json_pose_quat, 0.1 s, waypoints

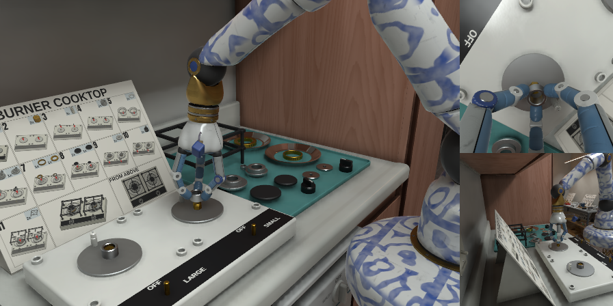R 514 173 89, 4 13 -99, 98 18 6, 23, tips 0 -19 147, 17 10 147, -17 9 147. Base. Camera -45 715 472, 61 -71 -36, -76 -65 -2
{"arm": {"position": [0.514, 0.173, 0.089], "rotation": [0.028, -0.639, -0.767, -0.061], "gripper": 0.023, "thumb": [0.000, -0.019, 0.147], "index": [0.017, 0.010, 0.147], "middle": [-0.017, 0.009, 0.147]}, "base": [0.000, 0.000, 0.000]}

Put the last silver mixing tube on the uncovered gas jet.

{"arm": {"position": [0.513, 0.174, 0.072], "rotation": [0.028, -0.639, -0.767, -0.060], "gripper": 0.008, "thumb": [0.000, -0.013, 0.144], "index": [0.012, 0.007, 0.144], "middle": [-0.011, 0.005, 0.144]}}
